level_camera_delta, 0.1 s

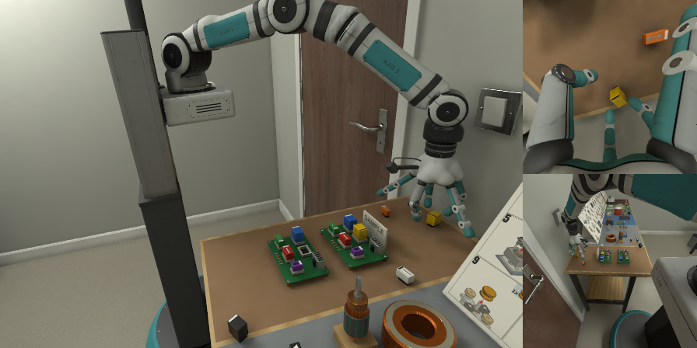R 379 406 626, -1 100 0, 87 0 50, 67, tips 0 -42 147, 113 -37 129, 24 33 147, -25 34 146, -110 -36 131. Base. Camera 458, -3 40 92, 100 8 0

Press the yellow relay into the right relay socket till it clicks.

R501513501500499499501t500500500i500500500m500500500r500500500l497499497 B500500500
